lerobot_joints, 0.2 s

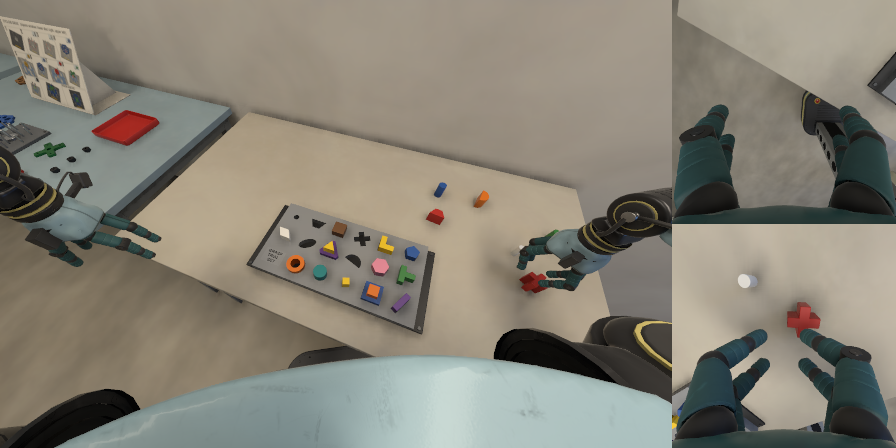R joints 56 120 -80 123 -87 64 -25, 259 -493 76, 1 1 -100, -88 -48 -1, 33, tips 19 -25 131, 19 24 132, -19 24 131, -19 -25 131. L joints 87 91 -83 118 -88 94 -63, 377 398 165, 0 0 -100, 0 -100 0, 112, tips 19 66 131, 19 -66 131, -19 -66 131, -19 66 131. Torso joints 730. Base. Camera 121 -9 561, 55 -7 -83, -13 -99 0
{"right_j1.pos": 55.8, "right_j2.pos": 119.6, "right_j3.pos": -80.2, "right_j4.pos": 123.3, "right_j5.pos": -86.6, "right_j6.pos": 63.6, "right_j7.pos": -24.6, "right_grip.pos": 30, "right_thumb_x.pos": 18.8, "right_thumb_y.pos": -24.8, "right_thumb_z.pos": 130.9, "right_index_x.pos": 18.6, "right_index_y.pos": 24.4, "right_index_z.pos": 131.5, "right_middle_x.pos": -18.6, "right_middle_y.pos": 24.5, "right_middle_z.pos": 131.0, "right_ring_x.pos": -18.6, "right_ring_y.pos": -24.6, "right_ring_z.pos": 131.5, "left_j1.pos": 87.1, "left_j2.pos": 91.0, "left_j3.pos": -82.8, "left_j4.pos": 117.9, "left_j5.pos": -87.9, "left_j6.pos": 93.9, "left_j7.pos": -63.0, "left_grip.pos": 100, "left_thumb_x.pos": 18.6, "left_thumb_y.pos": 66.1, "left_thumb_z.pos": 131.0, "left_index_x.pos": 18.6, "left_index_y.pos": -66.1, "left_index_z.pos": 131.0, "left_middle_x.pos": -18.6, "left_middle_y.pos": -66.1, "left_middle_z.pos": 131.0, "left_ring_x.pos": -18.6, "left_ring_y.pos": 66.1, "left_ring_z.pos": 131.0, "t1.pos": 729.5, "forward.pos": 0.0, "left.pos": 0.0, "turn_left.pos": 0.0}

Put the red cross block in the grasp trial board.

{"right_j1.pos": 55.3, "right_j2.pos": 120.1, "right_j3.pos": -84.2, "right_j4.pos": 119.0, "right_j5.pos": -86.4, "right_j6.pos": 60.1, "right_j7.pos": -27.5, "right_grip.pos": 29, "right_thumb_x.pos": 18.7, "right_thumb_y.pos": -24.0, "right_thumb_z.pos": 131.2, "right_index_x.pos": 18.6, "right_index_y.pos": 24.3, "right_index_z.pos": 131.6, "right_middle_x.pos": -18.6, "right_middle_y.pos": 24.0, "right_middle_z.pos": 131.3, "right_ring_x.pos": -18.6, "right_ring_y.pos": -24.1, "right_ring_z.pos": 131.0, "left_j1.pos": 87.2, "left_j2.pos": 90.9, "left_j3.pos": -82.8, "left_j4.pos": 117.9, "left_j5.pos": -87.9, "left_j6.pos": 94.0, "left_j7.pos": -63.0, "left_grip.pos": 100, "left_thumb_x.pos": 18.6, "left_thumb_y.pos": 66.1, "left_thumb_z.pos": 131.0, "left_index_x.pos": 18.6, "left_index_y.pos": -66.1, "left_index_z.pos": 131.0, "left_middle_x.pos": -18.6, "left_middle_y.pos": -66.1, "left_middle_z.pos": 131.0, "left_ring_x.pos": -18.6, "left_ring_y.pos": 66.1, "left_ring_z.pos": 131.0, "t1.pos": 729.1, "forward.pos": 0.0, "left.pos": 0.1, "turn_left.pos": 0.0}
